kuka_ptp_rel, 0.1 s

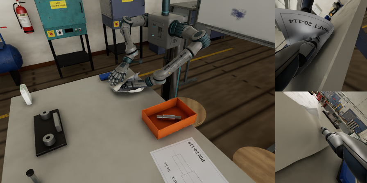R joints 99 -10 63 63 47 55 -119, 627 203 884, 19 2 -98, 93 32 19, 14, tips 56 104 74, 24 129 105, 5 138 108, -18 142 92, -39 120 81. L joints 110 67 38 88 14 -28 -102, 599 294 831, 32 -21 -92, -60 71 -37, 25, tips 49 -105 74, 27 -140 92, 4 -150 97, -18 -142 92, -39 -120 81. Torso joints 774. Camera 1102 1032 1492, -48 -65 -59, -80 60 -2

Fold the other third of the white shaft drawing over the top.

R: GRIP(13.4)
L: GRIP(25.3)
L: SET_ring({ring_x 0.3, ring_y -0.2, ring_z -1.6})
